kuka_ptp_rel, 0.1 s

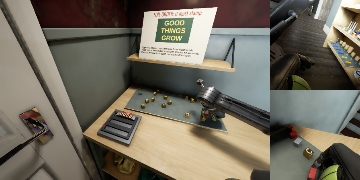R joints 122 102 -118 118 45 -107 134, 316 -596 882, 33 -17 -93, -46 -89 0, 8, tips 15 30 124, 16 63 126, 7 44 68, -10 40 60, -21 40 55. L joints 20 0 128 35 62 67 35, -62 380 401, -65 52 -56, 66 75 -6, 96, tips 15 12 123, 21 -106 124, 4 -106 125, -13 -107 122, -28 -104 102. Torso joints 305. Base. Head -26 31. Camera 100 -41 1297, 77 -38 -51, -44 -90 0

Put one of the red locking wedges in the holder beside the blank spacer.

R: PTP_REL {A1 0.23, A2 -0.14, A3 0.74, A4 0.06, A5 0.33, A6 -0.74, A7 -0.47}
R: GRIP(0.0)
R: SET_thumb({thumb_x 0.0, thumb_y -1.0, thumb_z 0.0})
R: SET_index({index_x -0.2, index_y 1.0, index_z 0.5})
R: SET_ring({ring_x 0.0, ring_y 0.5, ring_z -1.3})
